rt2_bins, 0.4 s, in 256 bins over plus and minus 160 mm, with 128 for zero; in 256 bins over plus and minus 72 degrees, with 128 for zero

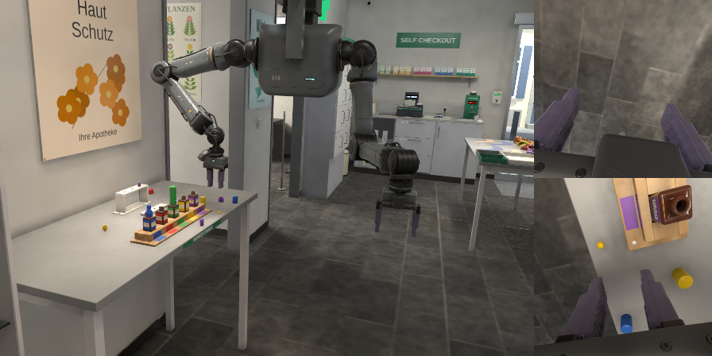R 105 -317 1000, 0 -1 -100, -11 -99 1, 40. L 465 420 1026, 0 0 -100, 0 -100 0, 94. Base. Camera 1745 386 1473, -93 -27 -24, -29 96 3

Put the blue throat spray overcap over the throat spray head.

0 58 145 106 128 128 128 147 128 128 128 128 128 128 0 128 128 128
